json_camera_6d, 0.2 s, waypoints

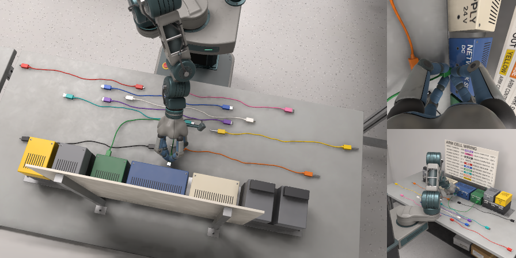R -82 98 1225, -11 90 43, -80 18 -58, 11, tips 0 -21 156, 11 0 152, 0 9 152, -20 0 156. Base. Camera 1248, 1 -34 -94
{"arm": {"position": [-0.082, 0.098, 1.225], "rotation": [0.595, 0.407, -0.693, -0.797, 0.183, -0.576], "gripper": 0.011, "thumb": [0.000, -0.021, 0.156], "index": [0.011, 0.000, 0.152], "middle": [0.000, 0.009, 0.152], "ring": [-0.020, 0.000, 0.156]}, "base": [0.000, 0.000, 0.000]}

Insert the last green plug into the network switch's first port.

{"arm": {"position": [-0.082, 0.105, 1.223], "rotation": [0.600, 0.402, -0.691, -0.793, 0.189, -0.579], "gripper": 0.000, "thumb": [0.000, -0.012, 0.152], "index": [0.005, 0.000, 0.149], "middle": [0.000, 0.004, 0.149], "ring": [-0.004, 0.001, 0.148]}, "base": [0.000, 0.000, 0.000]}
